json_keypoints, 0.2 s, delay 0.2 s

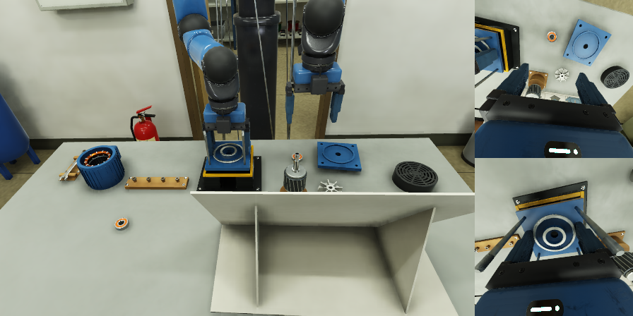R 462 -81 88, -1 0 -100, 3 100 0, 83. L 451 125 172, 0 0 -100, 0 100 0, 94. Camera 1042 -4 525, -78 -7 -63, -5 100 -6
{"right": {"points": [463.1, -80.6, 207.8, 461.0, -132.0, 87.8, 463.7, -29.2, 87.8]}, "left": {"points": [451.1, 124.8, 292.1, 451.0, 181.7, 172.1, 451.0, 67.7, 172.2]}}

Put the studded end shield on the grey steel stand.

{"right": {"points": [462.7, -81.6, 202.7, 461.0, -129.0, 82.3, 462.7, -32.1, 83.1]}, "left": {"points": [450.8, 124.8, 292.3, 450.8, 181.7, 172.2, 450.8, 67.7, 172.3]}}
